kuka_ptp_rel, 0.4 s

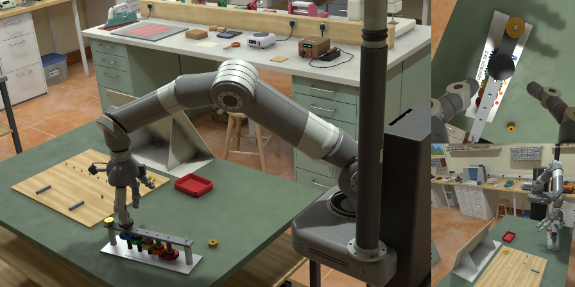R joints -48 44 -31 79 2 75 51, 622 307 145, 0 0 -100, 52 -85 0, 68, tips 0 -47 176, 30 124 157, 0 44 178, -30 125 157. Torso joints 782. Base. Camera -591 1182 1042, 63 -65 -43, -74 -66 -8

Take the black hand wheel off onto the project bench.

PTP_REL {A1 -1.20, A2 2.91, A3 -2.93, A4 -3.84, A5 1.90, A6 2.44, A7 12.65}
GRIP(68.2)
